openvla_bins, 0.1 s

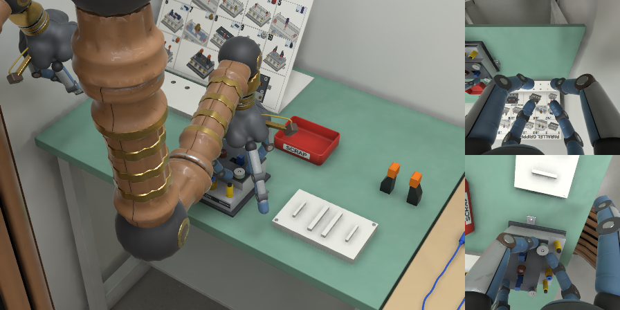R 15 31 1513, 0 76 66, -92 25 -29, 29, tips 0 -25 179, 126 0 173, 0 24 178, -125 0 173. L -336 -181 1542, 26 41 87, -94 33 12, 50, tips 0 35 179, 35 0 179, 0 -35 179, -34 0 179. Base. Camera 1102, 0 -75 -66

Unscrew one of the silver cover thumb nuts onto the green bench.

128 128 128 128 128 128 41 128 128 128 132 128 125 128 128 128 126 128 126 128 128 128 128 128 128 64 128 128 128 128 128 128 128 128 128 128 128 128 128 128 128
